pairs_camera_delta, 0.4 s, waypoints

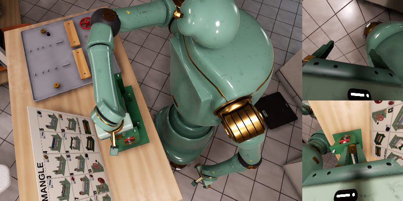R -117 123 745, -1 42 91, -94 31 -15, 24. L 303 467 1264, -1 42 91, -35 -85 39, 110. Base. Camera 1765, 1 -42 -91

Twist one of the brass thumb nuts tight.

R: position x=+0 y=+1 z=+0 rotation rx=-0.3 ry=+22.3 rz=+48.6 grip=-24 | L: position x=+0 y=-1 z=+1 rotation rx=+0.5 ry=+0.4 rz=-0.2 | base forward=+0 left=+0 turn_left=+0.0
